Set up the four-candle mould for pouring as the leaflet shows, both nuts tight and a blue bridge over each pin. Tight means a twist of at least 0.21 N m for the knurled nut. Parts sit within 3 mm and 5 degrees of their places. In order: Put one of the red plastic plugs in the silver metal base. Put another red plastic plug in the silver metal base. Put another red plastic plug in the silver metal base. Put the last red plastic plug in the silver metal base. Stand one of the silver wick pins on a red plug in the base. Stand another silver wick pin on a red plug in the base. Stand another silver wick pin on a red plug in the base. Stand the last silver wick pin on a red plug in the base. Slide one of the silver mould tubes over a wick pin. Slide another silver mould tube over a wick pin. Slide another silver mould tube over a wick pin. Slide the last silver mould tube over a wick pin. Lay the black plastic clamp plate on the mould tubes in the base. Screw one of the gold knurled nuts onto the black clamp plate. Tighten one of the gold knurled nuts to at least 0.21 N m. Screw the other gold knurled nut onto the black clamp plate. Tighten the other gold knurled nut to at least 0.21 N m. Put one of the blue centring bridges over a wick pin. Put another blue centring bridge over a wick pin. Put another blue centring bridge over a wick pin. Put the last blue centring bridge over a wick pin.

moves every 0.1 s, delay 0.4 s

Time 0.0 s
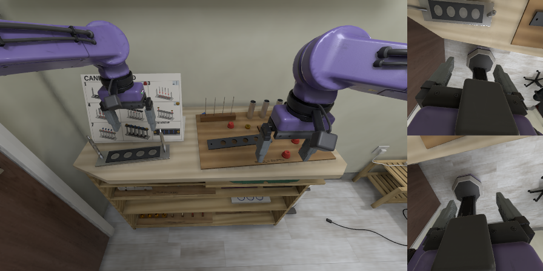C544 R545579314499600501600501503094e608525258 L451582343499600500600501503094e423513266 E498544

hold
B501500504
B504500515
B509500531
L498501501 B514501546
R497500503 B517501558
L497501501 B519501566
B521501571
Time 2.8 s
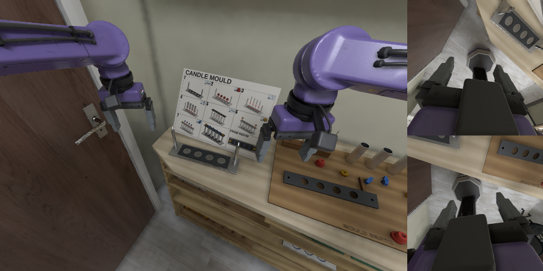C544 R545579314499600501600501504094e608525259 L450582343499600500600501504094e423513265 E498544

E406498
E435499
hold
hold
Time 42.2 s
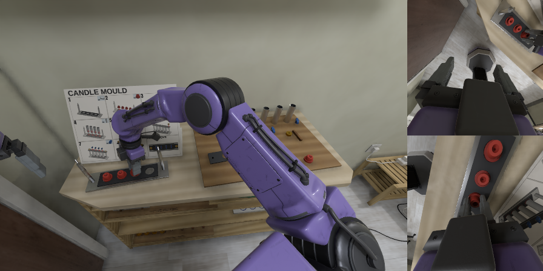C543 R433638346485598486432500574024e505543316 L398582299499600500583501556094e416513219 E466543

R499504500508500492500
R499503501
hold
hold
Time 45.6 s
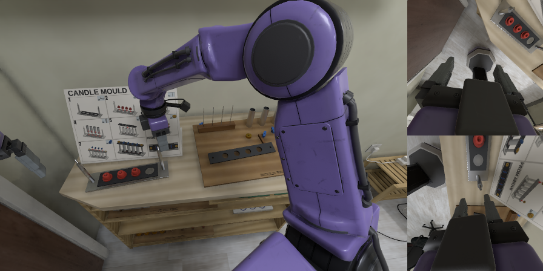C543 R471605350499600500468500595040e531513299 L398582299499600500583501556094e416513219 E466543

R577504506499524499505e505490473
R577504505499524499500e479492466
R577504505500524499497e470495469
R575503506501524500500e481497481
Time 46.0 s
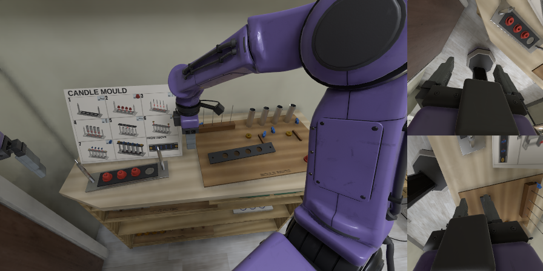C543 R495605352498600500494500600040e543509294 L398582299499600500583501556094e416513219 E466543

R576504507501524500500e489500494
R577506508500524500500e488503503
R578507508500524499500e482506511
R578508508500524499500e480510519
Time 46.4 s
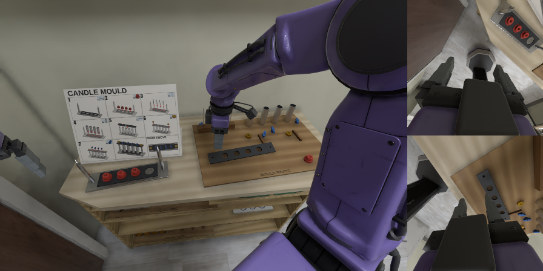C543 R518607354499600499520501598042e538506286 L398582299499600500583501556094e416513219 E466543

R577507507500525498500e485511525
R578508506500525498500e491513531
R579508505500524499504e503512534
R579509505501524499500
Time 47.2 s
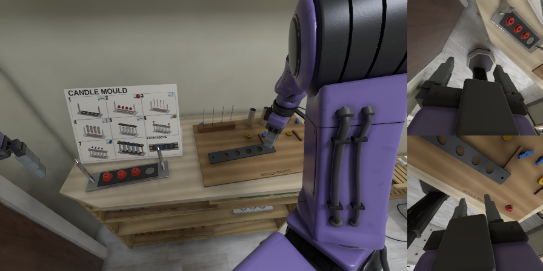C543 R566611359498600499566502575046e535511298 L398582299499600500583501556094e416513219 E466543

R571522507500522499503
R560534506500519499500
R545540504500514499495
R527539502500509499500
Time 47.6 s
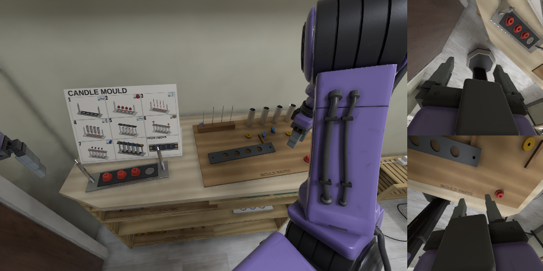C543 R590614361498600500583501556046e546515308 L398582299499600500583501556094e416513219 E466543

R514530501
R505518500
R502508500
hold
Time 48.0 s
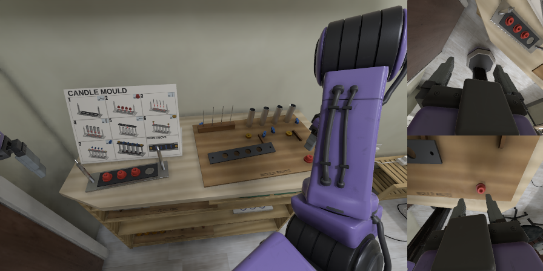C543 R608624363498600500592502538044e557523317 L398582299499600500583501556094e416513219 E466543

hold
hold
hold
R500500500
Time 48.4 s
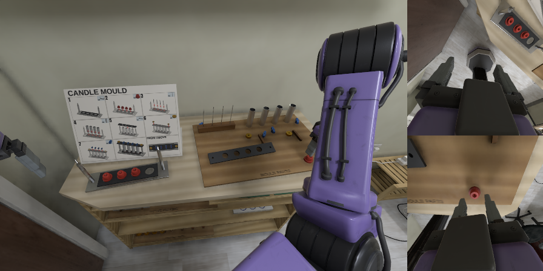C543 R610630363499600500593501536044e559525319 L398582299499600500583501556094e416513219 E466543

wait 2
R498510500
R497519499
R497526499500500499500
R499526499
R499519500
hold
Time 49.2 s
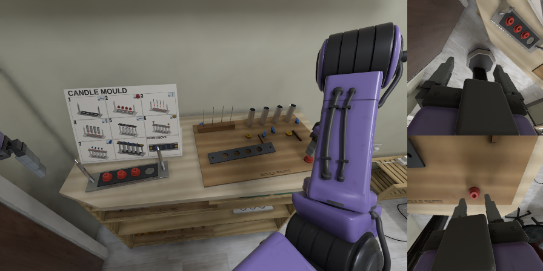C543 R610631363499600500593501536044e559526320 L398582299499600500583501556094e416513219 E466543

hold
hold
hold
R500500500500500500460
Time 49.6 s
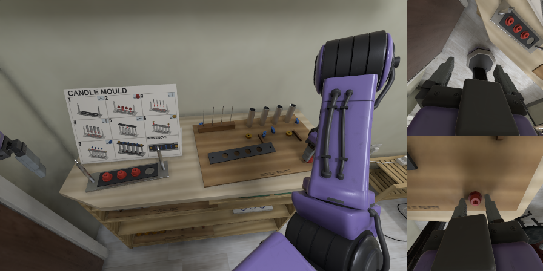C543 R609639363500600500593500536044e561529322 L398582299499600500583501556094e416513219 E466543

R500500500500500500460
R500500500500500500474
hold
hold
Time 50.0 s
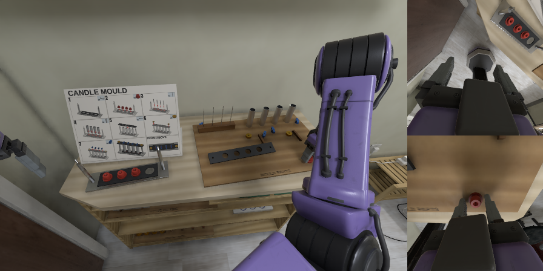C543 R609639363500600500593500536026e561529322 L398582299499600500583501556094e416513219 E466543

hold
R500488500
R497475501e489489492
R488459500500497500500e479481485
R475450497499494500500e470475479
R459450496499490500500e462473473
R445456494498487500500e456474470
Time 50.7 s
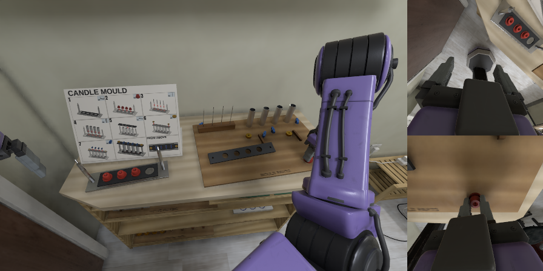C543 R609638363500600500593500536024e560527321 L398582299499600500583501556094e416513219 E466543

R436465494498484499500
R432470493497483499500
R430473493497482499500
R430474492497482499500
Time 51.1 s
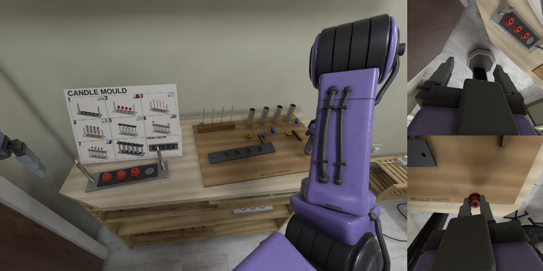C543 R601623363500600500591500542024e549519314 L398582299499600500583501556094e416513219 E466543

R429474492497482499500e460491463
R429474492498482499500e462494463
R427475493498482499500e464496463
R426477494498482499500e468498464
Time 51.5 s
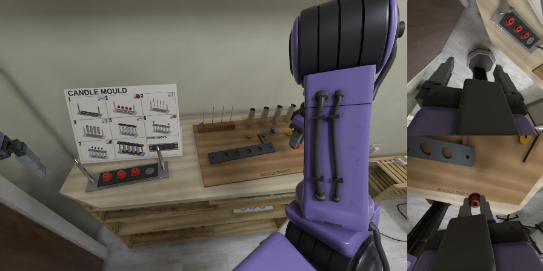C543 R580613361502600498581499558024e535514303 L398582299499600499583501556094e416513219 E466543

R425478494498482499500e472501466
R426480494498482499500
R426482493498481499500e490498473
R427484493498481499500e504493479
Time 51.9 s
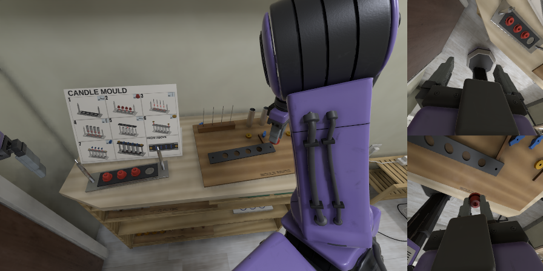C543 R558605358504600497569499573024e523512291 L398582299499600500583501556094e416513219 E466543

R426486493498481499500e515490487
R425487494498481499500e518492495
R424489494499481498500e515495502
R423492493499481498500e509498507
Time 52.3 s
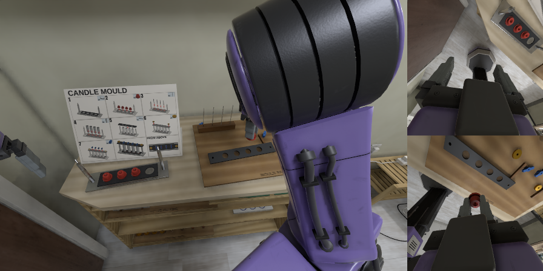C543 R535599356507600496553499585024e518512281 L398582299499600500583501556094e416513219 E466543

R423494493499481498500e504501513
R423496493499481499500e500504519
R423498494499481499500e493508522
R424500494499481499500e488512525
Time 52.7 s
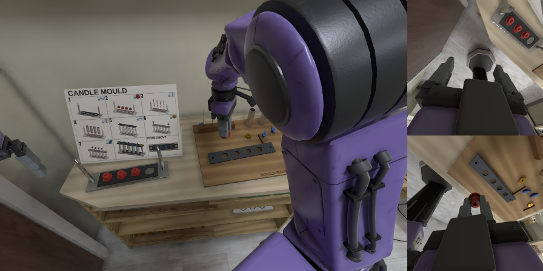C543 R512595354511599496535500594024e522510280 L398582299499600500583501556094e416513219 E466543

R424501493500481499500e484515527
R424502492500481499500e482519529
R425507493500481499500e474524527
R429515495500482499500e470530528
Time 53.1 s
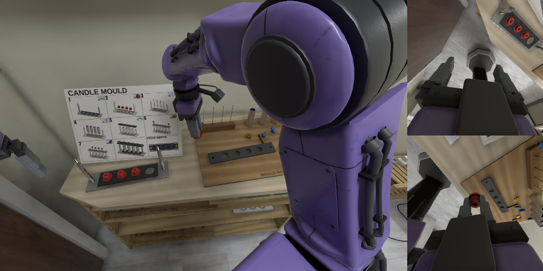C543 R488594352514599498515500599024e520512287 L398582299499600500583501556094e416513219 E466543

R439532496500485499500e469534527
R450549496500488499500e473536527
R464562497501491500500e477535525
R474569498501494501500e479534521
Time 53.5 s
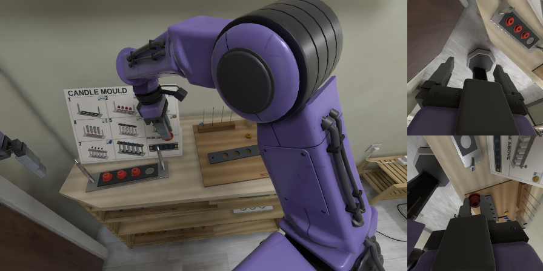C543 R465595350517599500494501600024e512519295 L398582299499600500583501556094e416513219 E466543

R484571499501496501500e484532521
R490569500e487532521
R495558501
R498545501
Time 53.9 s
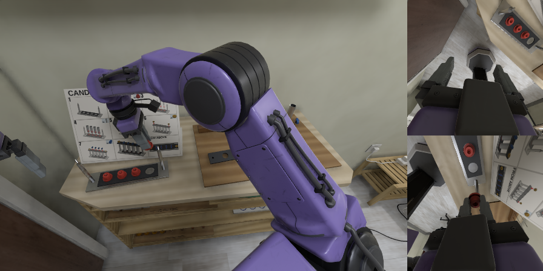C543 R450610349519598503481501598024e504530303 L398582299499600500583501556094e416513219 E466543

R500527501
R501514500
hold
hold
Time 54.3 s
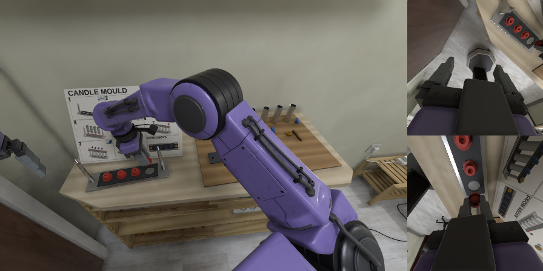C543 R446630349518598504479500598024e500539309 L398582299499600500583501556094e416513219 E466543

hold
hold
hold
R500503498
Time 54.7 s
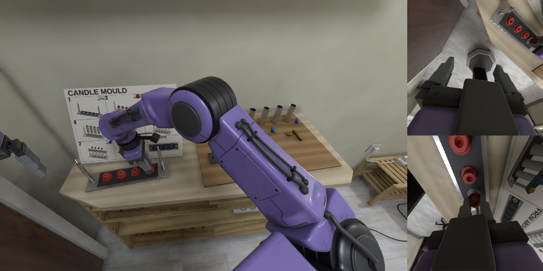C543 R446635349518598504479500598024e500541309 L398582299499600500583501556094e416513219 E466543

R501506498
R501508498
R501508499
R500506499
hold
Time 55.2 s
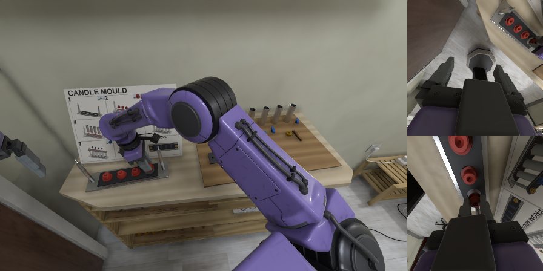C543 R446636349518598504479500598024e500541309 L398582299499600500583501556094e416513219 E466543

R497502499
R495501499499500501500
R496502500498500506500
R499503500497500511500
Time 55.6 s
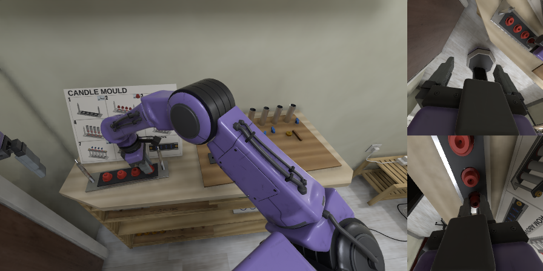C543 R447638349518598504479500598024e499542309 L398582299499600500583501556094e416513219 E466543

R502503500497500515500
R503502500497500515500
R503502500498500511500
hold
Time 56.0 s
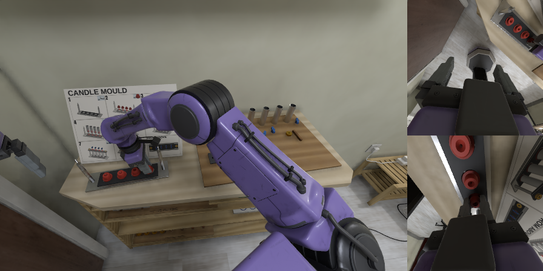C543 R446639349513599502479501598024e500541311 L398582299499600500583501556094e416513219 E466543

hold
hold
hold
hold
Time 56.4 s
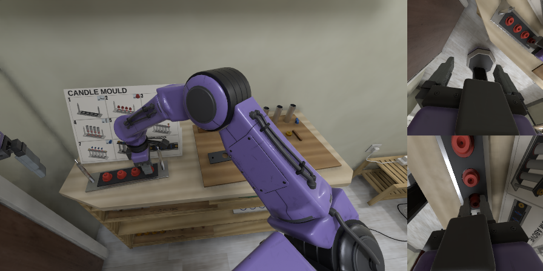C543 R446639349500600500479500598024e506537313 L398582299499600500583501556094e416513219 E466543

R500500500500500500515
hold
hold
hold
R500494500
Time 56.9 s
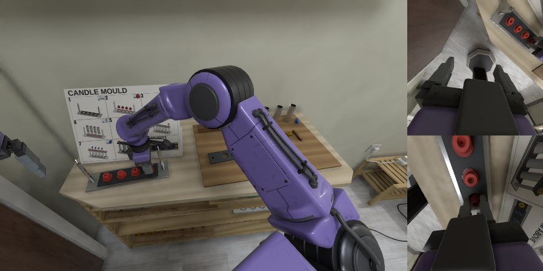C543 R446639349499600500478500598032e507537314 L398582299499600500583501556094e416513219 E466543

R500483500
R501468500
R503452501
R505440502499498500503
R509434504499497500500
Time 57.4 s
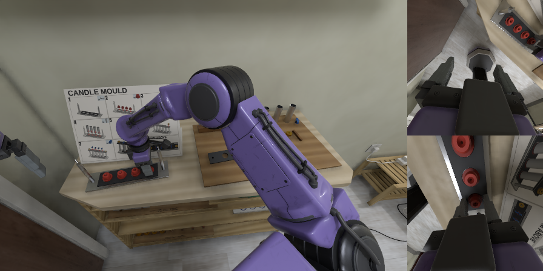C543 R446639349499600500478500598039e507536313 L398582299499600500583501556094e416513219 E466543

R516434508499494500495
R525439513500492500500
R537450520500488499493
R548464526500484499500
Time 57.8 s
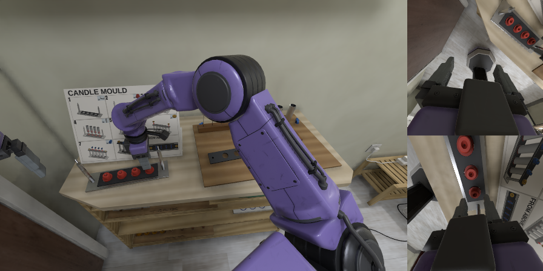C543 R447624349499600500478500597042e513529311 L398582299499600500583501556094e416513219 E466543

R557478531500481499500
R562489534500480499500
R563496536500479500496
R563499536500479500500
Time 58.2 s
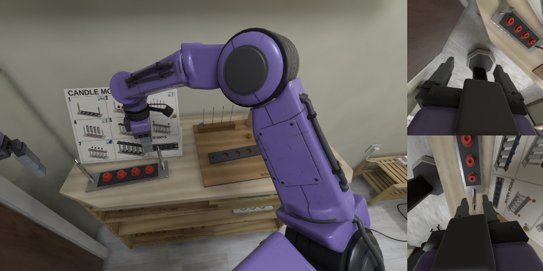C543 R455606353499600500469500595035e524522310 L398582299499600500583501556094e416513219 E466543

R562500536500479500500
R562500534500479499500
R561500532500479499496
R559499531500480499500
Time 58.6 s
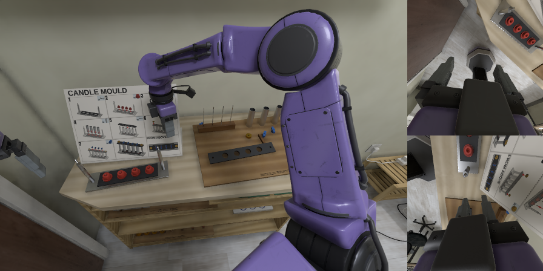C543 R474602364499600499449500586031e539521315 L398582299499600500583501556094e416513219 E466543

R552500527500482499500
R542501521500486499500
R529502514500491500500
R516501507500495500500
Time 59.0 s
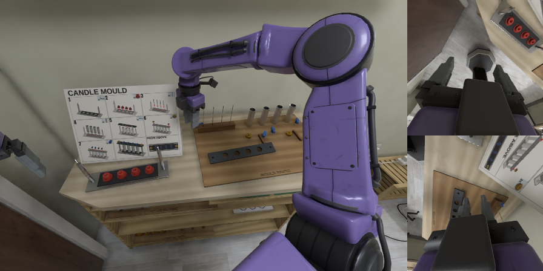C543 R494601375499600499430500572027e553524319 L398582299499600500583501556094e416513219 E466543

hold
hold
hold
hold
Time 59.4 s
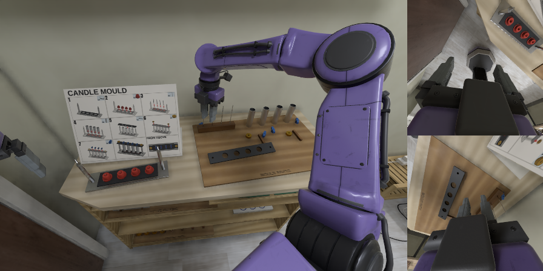C543 R506602381499600499420500560027e561527320 L398582299499600500583501556094e416513219 E466543

B500500505
B500500518
R499500500 L499500499 B500500536
R497499499 B500500552
R496499499 B500500562
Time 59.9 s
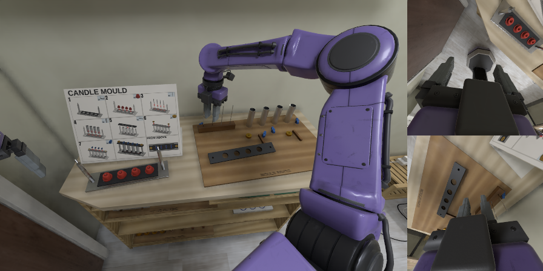C543 R508602382500600499420500559027e561527321 L398582299499600500583501556094e416513219 E466543

L498500498 B500500563
B500500556
B500500542
B500500524
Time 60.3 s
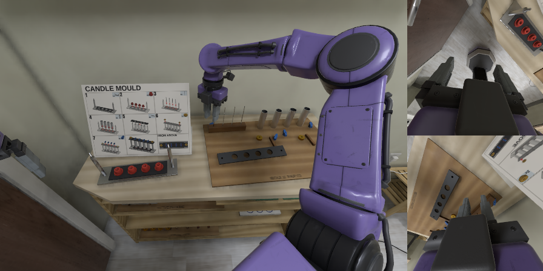C543 R507602382499600499420500559027e558527322 L398582299499600499583501556094e416513216 E466543

R502500501 L502500501
R503500501 L502500502
hold
hold
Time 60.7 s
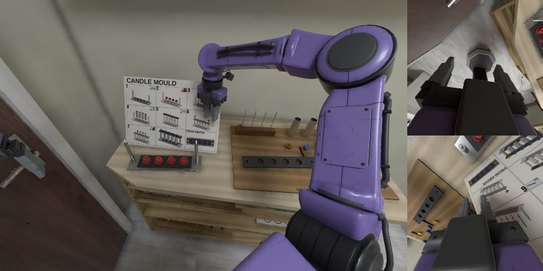C543 R507602382500600499420501559027e561527321 L398582298499600500583501556094e416513218 E466543

hold
hold
R504491500500499500500
R511482501500497500500
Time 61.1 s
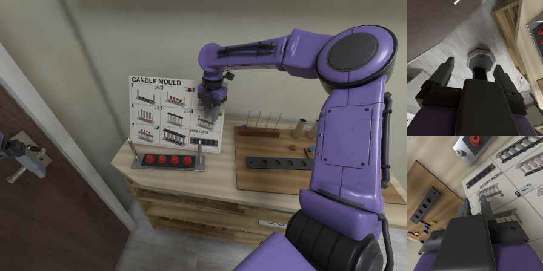C543 R507602382500600499420500559027e561527320 L398582299499600500583501556094e416513219 E466543

R527478503500493500500
R543481505500489500500
R556488508500485500500
R564494512500483500500
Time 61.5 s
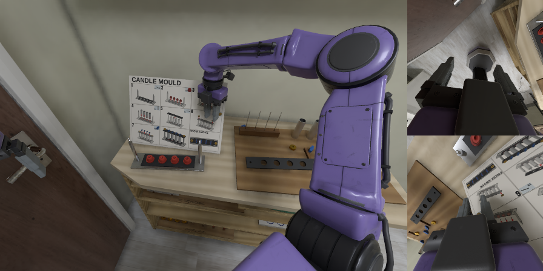C543 R508601382500600499419500559027e562527320 L398582299499600500583501556094e416513219 E466543

R566498517500482499500
R564499522500481499500
R559500531500481499500
R552501538500482499500
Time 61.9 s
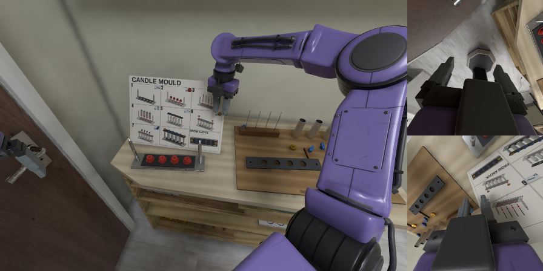C543 R521595384499600499413500549027e573528318 L398582299499600500583501556094e416513219 E466543

R542507543500484499500
R531515543500487499500
R519521532
R510523519
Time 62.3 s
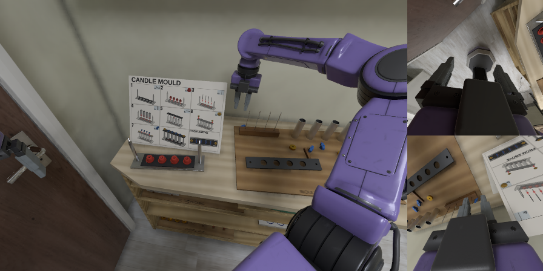C543 R541594391500600499405500530027e581535319 L398582299499600500583501556094e416513219 E466543

R503517508501498499500
R501510502
hold
hold
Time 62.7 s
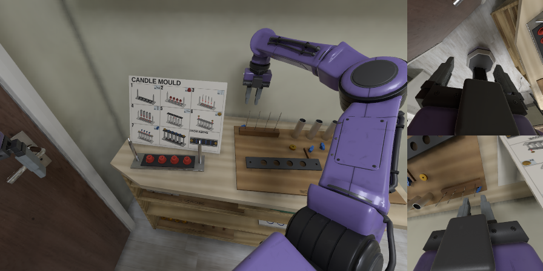C543 R550599403500600498402501518027e577541325 L398582299499600500583501556094e416513219 E466543

hold
hold
hold
R498507500
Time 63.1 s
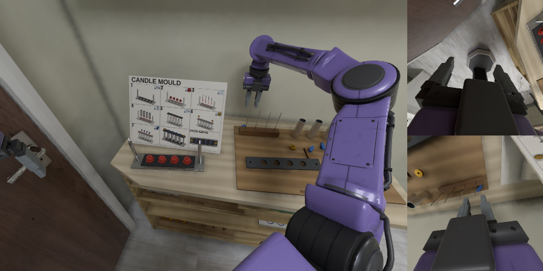C543 R551602404501600499401501516027e577542326 L398582299499600500583501556094e416513219 E466543

R496514500500500501500e503507502
R496522500e504509503
R497525500e505510503
R499525500
R499522499
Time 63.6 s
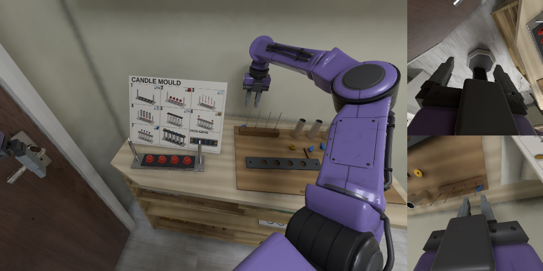C543 R551603405501600499401501516027e577542326 L398582299499600500583501556094e416513219 E466543

R500514499
hold
hold
R500501500
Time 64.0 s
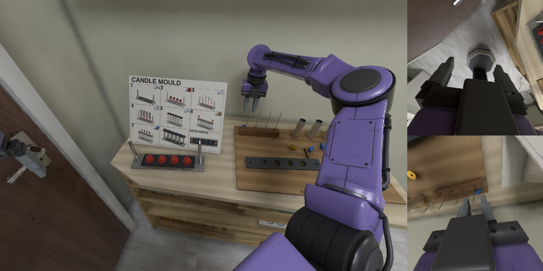C543 R550611404500600499401501516027e579545327 L398582299499600500583501556094e416513219 E466543

hold
R500500500500500500474
hold
hold
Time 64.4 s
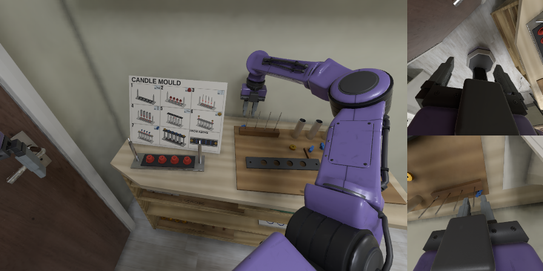C543 R550613404500600499401500516027e579546327 L398582299499600500583501556094e416513219 E466543

hold
hold
hold
R499491500
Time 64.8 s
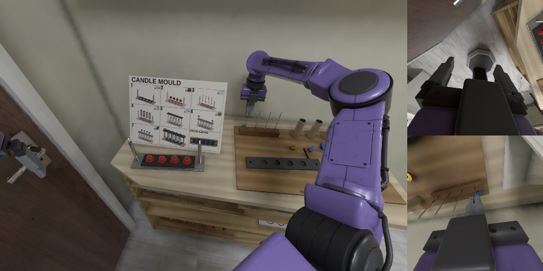C543 R550613404500600499401500516002e579546327 L398582299499600500583501556094e416513219 E466543

R499480501
R499467501
R499457500
R495449496500502500500
R488445489500505500500
R476448478500510500500
R465456468500515500500
